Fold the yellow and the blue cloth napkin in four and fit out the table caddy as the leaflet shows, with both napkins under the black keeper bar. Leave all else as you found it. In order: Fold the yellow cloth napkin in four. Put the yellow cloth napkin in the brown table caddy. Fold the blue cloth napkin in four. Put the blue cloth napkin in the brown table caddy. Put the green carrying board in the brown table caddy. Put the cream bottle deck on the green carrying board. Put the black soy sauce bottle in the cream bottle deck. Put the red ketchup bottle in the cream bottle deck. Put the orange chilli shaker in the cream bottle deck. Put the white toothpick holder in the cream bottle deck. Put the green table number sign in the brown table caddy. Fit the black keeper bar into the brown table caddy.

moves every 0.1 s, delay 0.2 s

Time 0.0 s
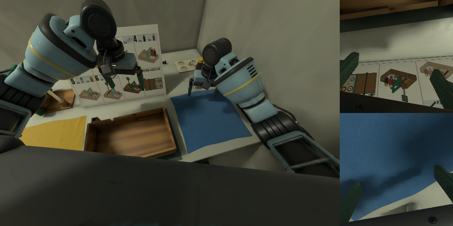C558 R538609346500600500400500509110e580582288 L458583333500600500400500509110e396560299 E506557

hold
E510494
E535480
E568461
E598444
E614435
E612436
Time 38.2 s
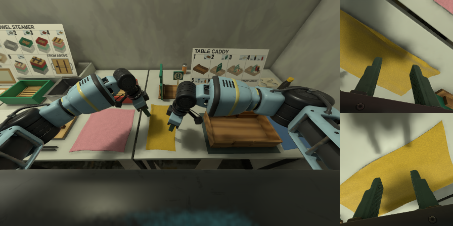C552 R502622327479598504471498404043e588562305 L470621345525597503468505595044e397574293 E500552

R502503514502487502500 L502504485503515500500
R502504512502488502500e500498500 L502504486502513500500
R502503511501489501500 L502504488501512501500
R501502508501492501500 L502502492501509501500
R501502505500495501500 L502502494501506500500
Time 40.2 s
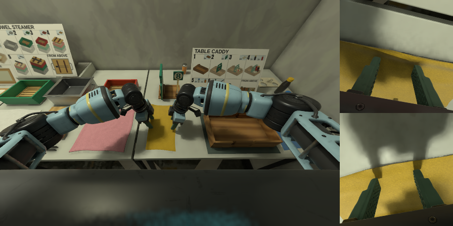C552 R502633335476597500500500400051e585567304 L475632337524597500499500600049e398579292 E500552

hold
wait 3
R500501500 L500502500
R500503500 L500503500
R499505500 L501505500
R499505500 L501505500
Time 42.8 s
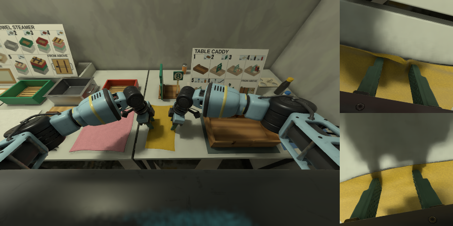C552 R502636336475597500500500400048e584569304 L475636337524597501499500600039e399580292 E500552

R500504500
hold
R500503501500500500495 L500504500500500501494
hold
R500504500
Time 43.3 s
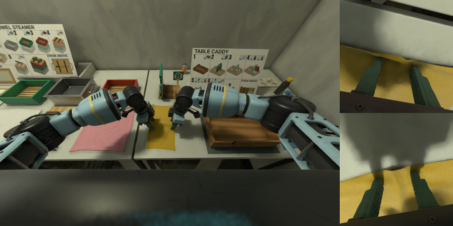C552 R502636336476597500500500400038e584568304 L475635337525597501499500600042e399580292 E500552

L499503500
R500504500500500500495 L499503500500500500496
L500504500
hold
hold
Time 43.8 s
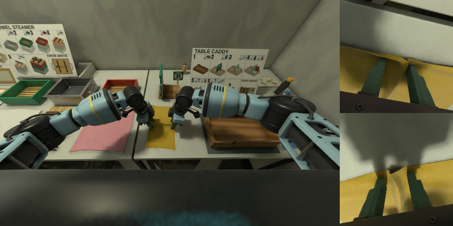C552 R502636336476597500500500400033e584568304 L475635337524597501499500600033e399580292 E500552

R500503501500500500495 L500504500500500500494
R500504501
hold
hold
R500504500501500500495 L500504501500500500496
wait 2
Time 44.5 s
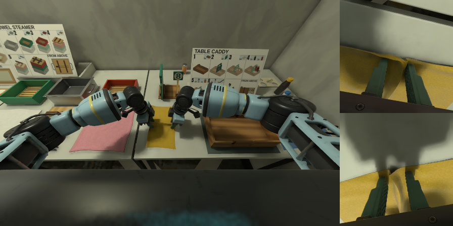C552 R502636336476597500500500400023e584569304 L475635337524597501499500600024e399580292 E500552

hold
R500504500500500500495 L499504500500500500494
hold
R501504501
hold
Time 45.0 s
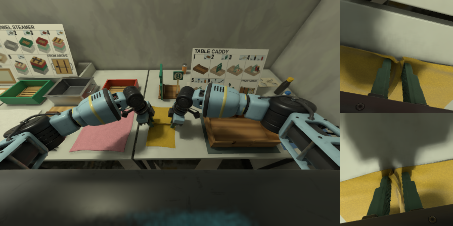C552 R502636336475597501500500400018e584569304 L475635337525597501499499600018e399580291 E500552

R500504501500500499495 L500504500499500501496
hold
L500505500500500500500
R501504500500500500500
R500504500500500500496 L500504500500500500495
hold
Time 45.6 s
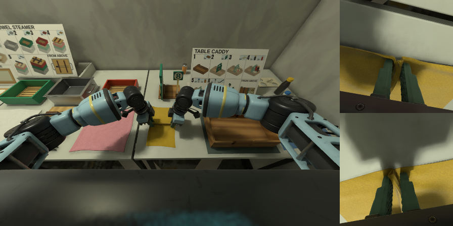C552 R502636336476597500500500400013e584568304 L475636337524597501499500600014e399580292 E500552

hold
hold
R500504501500500500497 L499504500500501500497
hold
R501504501500500500504 L499505500499500500504
hold
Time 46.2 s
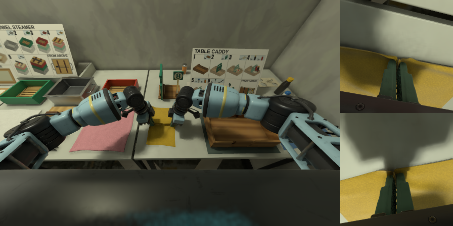C552 R502636336476597500500500400003e584569304 L475635337525597501500499600003e399580291 E500552

R500505500500500500495 L499505499499500501495
L499505499500500501500
R501504500
hold
hold
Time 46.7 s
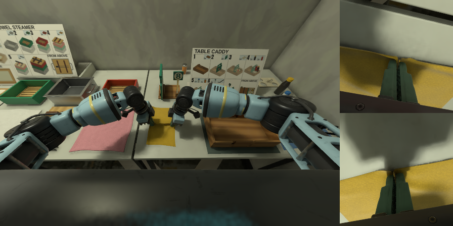C552 R502636336475597501500501400002e584569304 L475635337524597501499499600002e399580292 E500552

R501505501 L499504500
hold
R501504500 L499505500
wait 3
R501499501 L499500500
R501493501 L499493500
R500484501 L500484500
R500478500499500499500 L500477500499500500500
R500476499 L499476499
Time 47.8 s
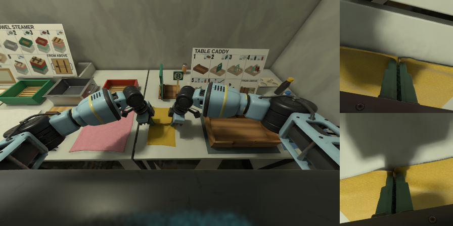C552 R502633336476597500500500400002e585567304 L475633336524597501499500600002e399579292 E500552

R500476500 L499476500
R502476501 L500477500
R502476501 L500476500
R501476500 L500475499
R501476500e502485502 L500475498
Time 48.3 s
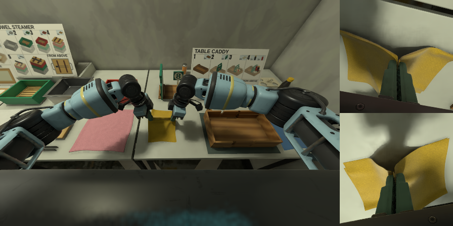C552 R502620336476597500500500400002e586561305 L475620336524597500499500600002e398574294 E500552

R501476500 L500476499
R501475500 L500476500
R500476500 L499475500
R500476501 L499475500
R500476501 L499475500
